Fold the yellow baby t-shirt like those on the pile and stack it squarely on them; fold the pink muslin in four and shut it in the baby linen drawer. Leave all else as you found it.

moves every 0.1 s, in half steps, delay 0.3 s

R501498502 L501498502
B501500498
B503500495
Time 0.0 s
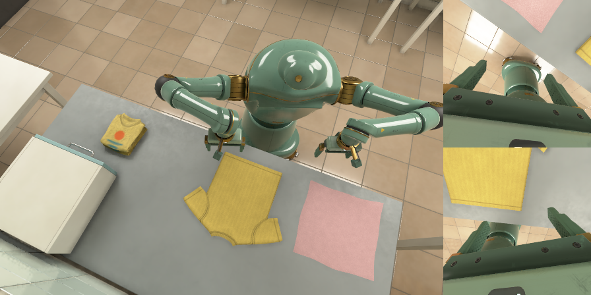C567 R500719341500600500400500505110e450686388 L605733339500600499400500504110e676687356

B506499489
B509499483
B511499479
R500500500 L500500500 B514498474
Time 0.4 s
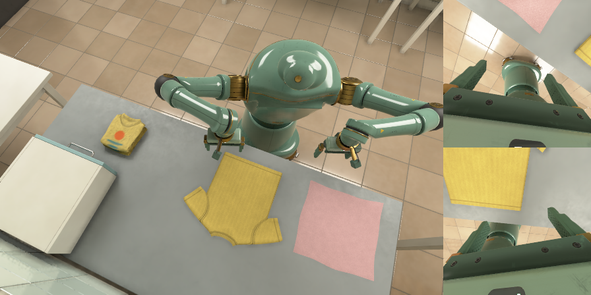C567 R499719341500600500400500506110e450685388 L604733338500600499400500505110e675687355

B516498470
B518498467
B518498465
B519498463
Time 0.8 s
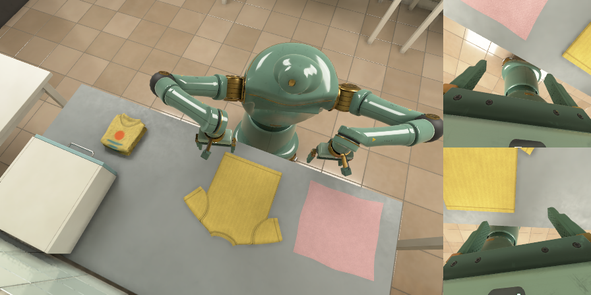C567 R490719341500600500401500513110e445686391 L595733331500600499401500512110e668687344

B520498463
B520497464
B519497465
B518498466
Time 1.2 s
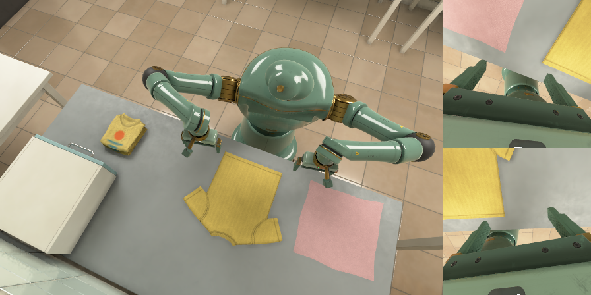C567 R477719343500600500403500524110e438686397 L580733321500600499403500523110e655687328

B516498469
B514498474
B512499478
B509499483
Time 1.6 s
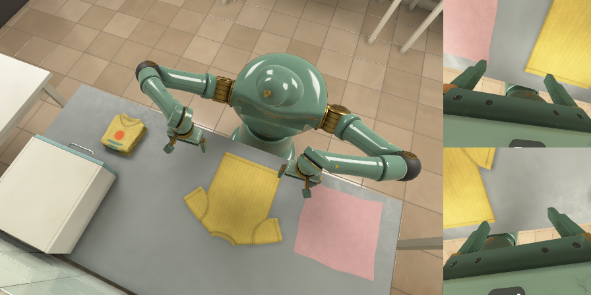C567 R465719346500600500406500534110e431686404 L564733314500600499405500532110e639687312

B506499488
B503500494
hold
hold
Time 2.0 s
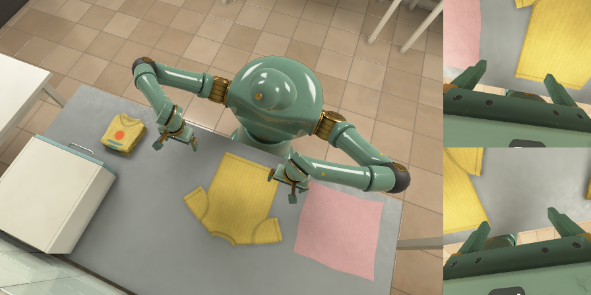C567 R458719348500600500408500539110e427686409 L555733310500600499407500538110e628687303

hold
hold
hold
R503498501500500500497 L502498499500500500497
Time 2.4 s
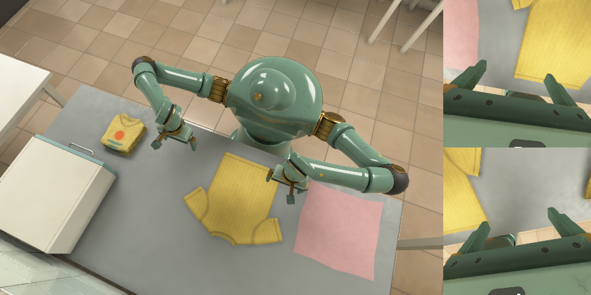C567 R457719348500600500408500540110e426686409 L554733310500600499408500539110e627687301

R515500500e498504490 L500498494
R532504498500500500496e497508477 L501500487500500500494
R543506496e497510467 L500502478
R552508495500500500495e499510460 L500502474500500500495
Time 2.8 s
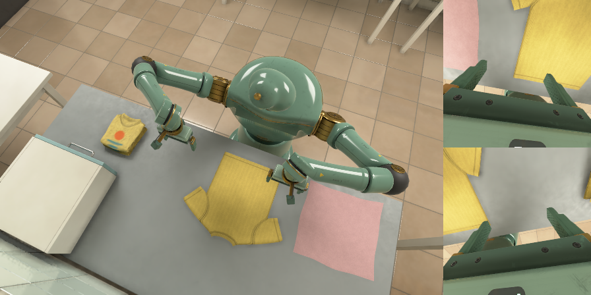C567 R457719348500600500408500540107e427686409 L554733309500600499408500539107e627687301

R560510493e502512450 L500502472
R566510493499500498494e506510446 L500502468500500500494
R572512491e512504444 L501504465
R577514489499500498494 L501506465500500500493
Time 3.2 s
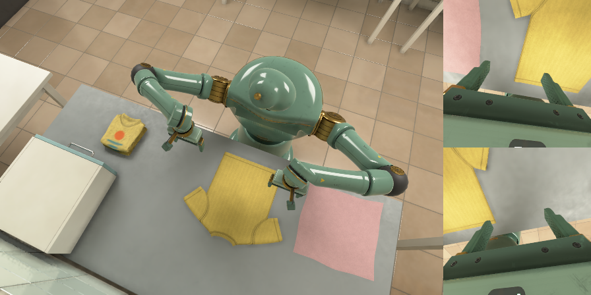C567 R467721347499600500408500540098e426687403 L554733304500600500408500539097e627688301

R584518488 L500508463
R585520488502498499493 L499508460498500501492
R589522486 L497510460
R591522485499500498492 L498512462500502500493
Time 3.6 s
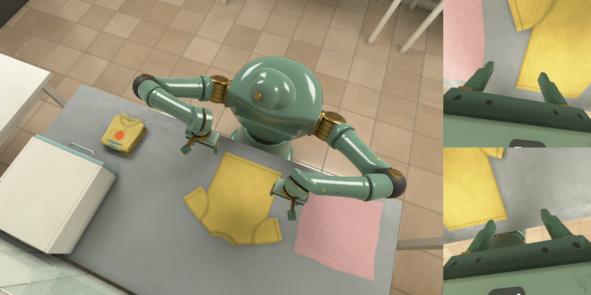C567 R483723344500600499408500540086e429688391 L554735297500600500408500539084e627691299

R592524483 L498512462
R592526483499500498493 L498514462500500500492
R593526480 L499514464
R593526480501500497493 L497514467498500501494
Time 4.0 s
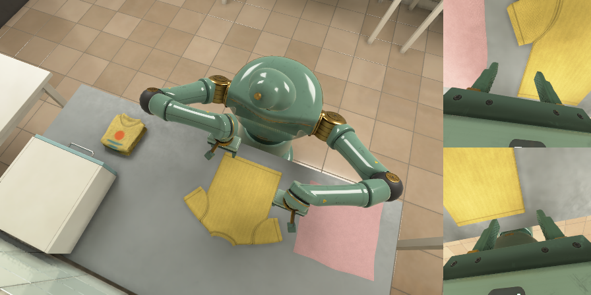C567 R501728341499600500408499540071e438687375 L554737288500600500408500539069e626694298

R593528478 L497516467
R590528477499500498494 L496518469500500500495
R590528477 L497522471
R589528475497500499494 L496524474498500501495
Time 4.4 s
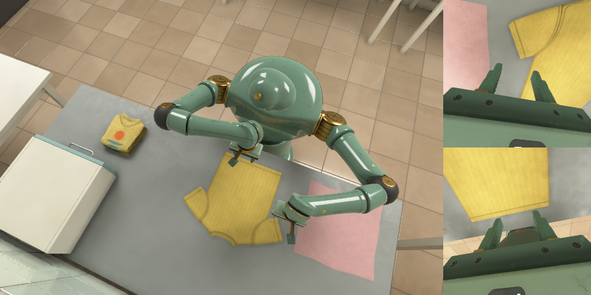C567 R521734337500600501408499539057e452688360 L553740280500600500408500539055e624697296

R583528476 L497526475
R575530479499500498495 L497528477498500501496
R564532481 L498528479
R552534484500500500495 L497526482500500500497
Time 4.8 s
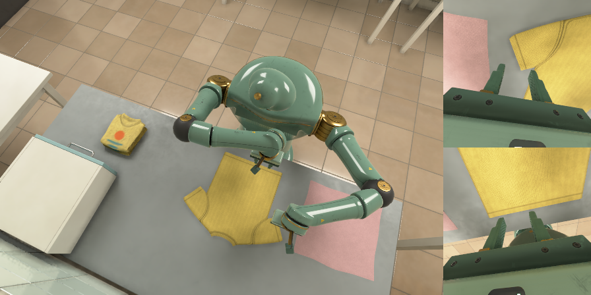C567 R540740331499600500408499539045e468690349 L552746274500600500408500539045e622701294

R540538486 L497524486
R529540491497500499497 L497522488500500500497
R519540494 L498518490
R514534497 L499514492
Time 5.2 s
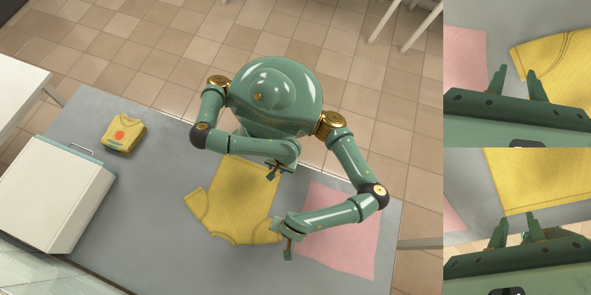C567 R553747328499600501408499539035e482693343 L552752269500600501408500539038e621705292

R507520497 L499508496498500501500
hold
hold
R501498502
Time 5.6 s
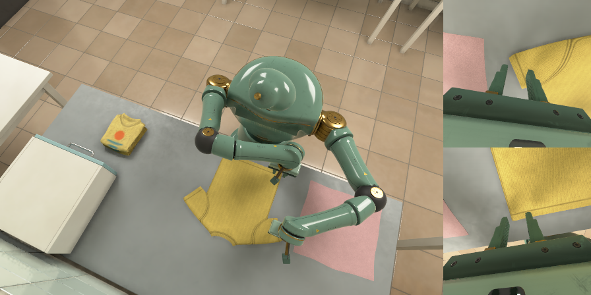C567 R556755326500600500408500539032e486698341 L551756267500600501408500539035e620708292

hold
L501498502
L501496502
L501496502
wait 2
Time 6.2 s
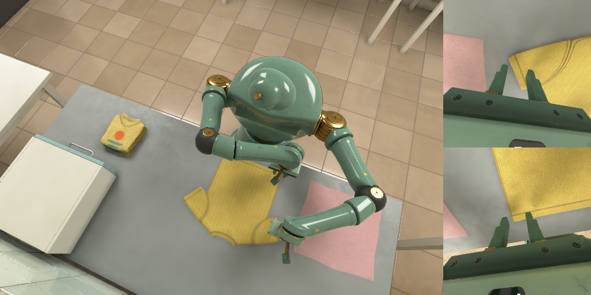C567 R557756326500600500408500539032e486698341 L551756267500600500408500540035e620708291

R501502502 L499502503
R501508502 L499506503
R501512502 L498512501
R500516500 L498516501
R500518500 L498518501
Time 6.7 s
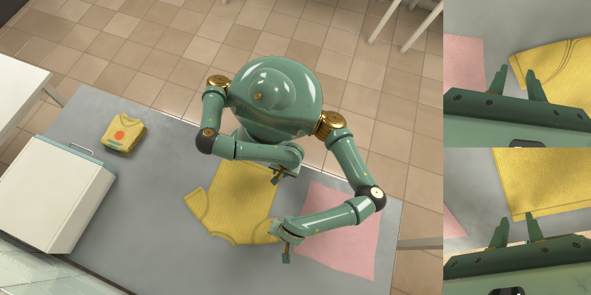C567 R557756326500600500408500539032e486698340 L551756267500600500408500540035e620708291

R501518502 L497518499
R503516501 L497516499
R503516501 L498514501
R500512500 L500512500
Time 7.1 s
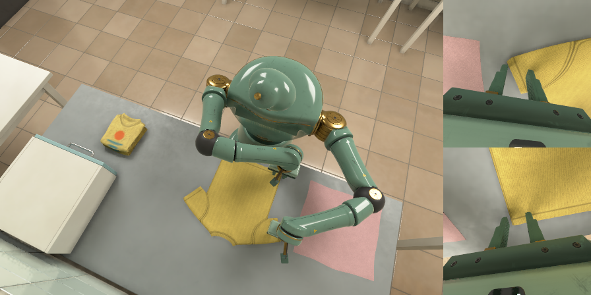C567 R557760326500600500408500539032e486700340 L551760267500600500408500540035e620710291

R500510500 L500510500
hold
hold
R498506501502500499496 L498506501502500499495
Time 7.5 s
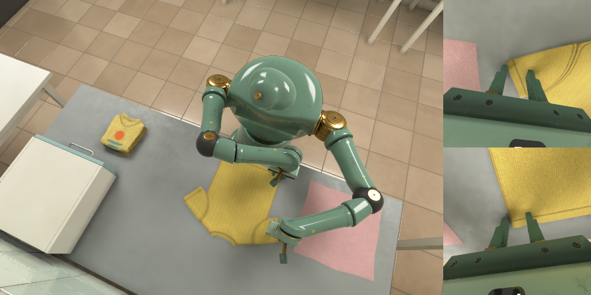C567 R557762326500600499408500539032e487702339 L550762266500600500408500540035e620712291

R496504501502500499492 L494502502502500499490
R494504502 L494502502
R495504504499500498489 L494502502500500500496
R495504504 L494502502
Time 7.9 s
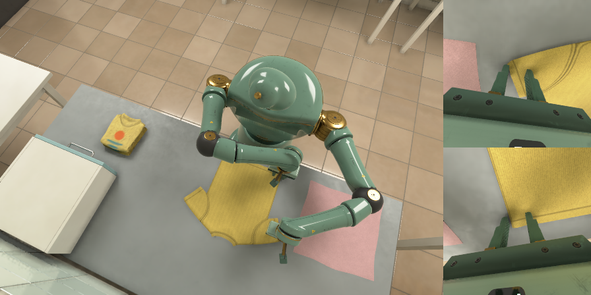C567 R557762326499600500408499539032e487702339 L550762267500600500408500540025e619712291

R494504502500500500485 L495502504500500500496
R494504502 L495502504
R494504502500500500495 L495502504500500500495
R494504502 L494502502
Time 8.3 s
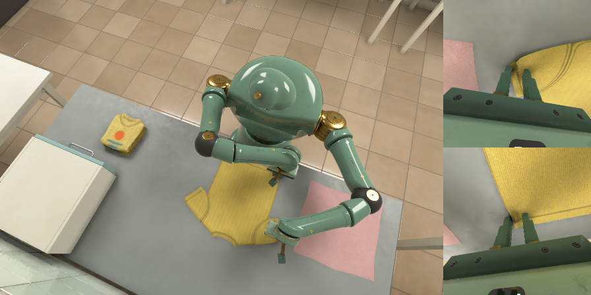C567 R556762326500600500408500539017e486702339 L549762267500600500408500540017e618712291

R494504502500500500497 L494502502500500500497
R494504502 L495502504
R494504502500500500497 L495502504500500500497
R494504502 L495502504
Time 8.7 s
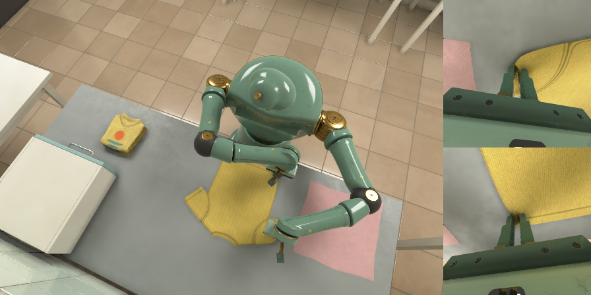C567 R555762327500600500408500539008e485702339 L548762267500600500408500540010e618712290

R495504504500500500505 L494502502
hold
hold
R498504501501500502495 L499502503500500500495
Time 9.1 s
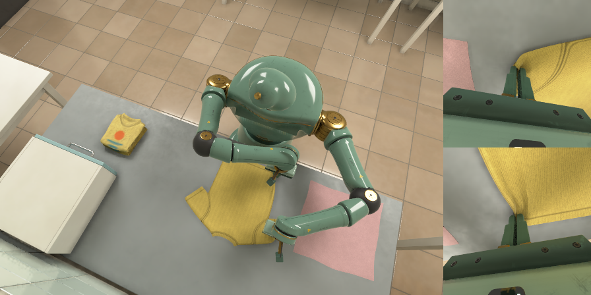C567 R554762327500600500408500539003e484702340 L547762268500600500408500539005e617712290

hold
hold
hold
L501502502
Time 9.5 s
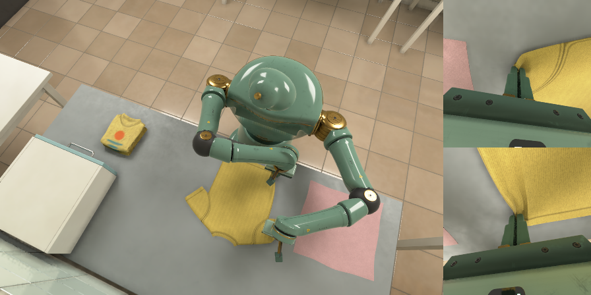C567 R554762327500600500408500539003e484702340 L547762268500600500408500539002e616712290

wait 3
R499502503499500498500 L499496503
R497500503 L495490504499500498500
R496498501500500496500 L493484503497500497500e487492499
R496494501500500494500 L493480503496500495500e485490500
R497492503498500494500 L491478504496500495500
R497492503498500494500 L488474507496500495500
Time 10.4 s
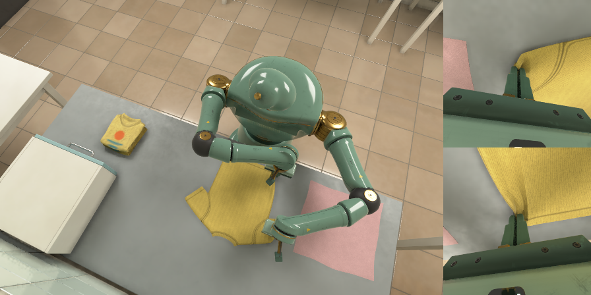C567 R554762327501600499408501539003e483702340 L546761268500600499408501539002e616711290

R497490503498500494500 L487472510494500496500
R494490502497500493500 L481472507494500496500
R493490505497500493500 L480472510496500495500
R493488505497500493500 L477470511495500493500
